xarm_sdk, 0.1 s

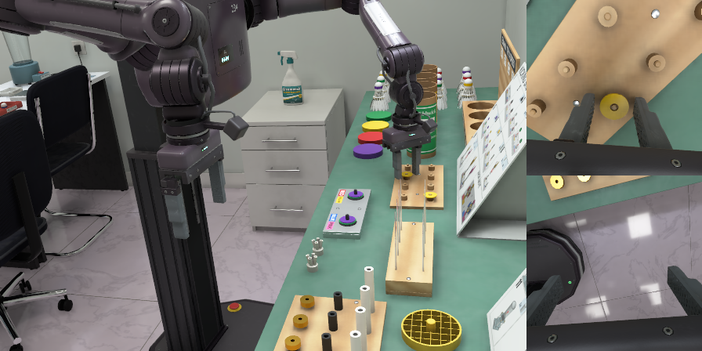R 321 -515 234, 0 0 -100, 0 -100 0, 110. L 505 162 28, 0 0 -100, -72 -70 0, 41. Camera 771 -1191 618, -41 83 -38, 91 40 -11
right.set_servo_cartesian([321.3, -515.5, 234.3, -179.9, 0.2, 0.1])
right.set_gripper_position(850)
left.set_servo_cartesian([504.9, 162.2, 28.2, -180.0, -0.1, -45.9])
left.set_gripper_position(314)

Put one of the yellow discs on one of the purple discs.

right.set_servo_cartesian([321.4, -515.5, 234.3, -179.9, 0.2, 0.0])
left.set_servo_cartesian([504.8, 162.2, 28.2, -180.0, 0.0, -45.9])
left.set_gripper_position(144)
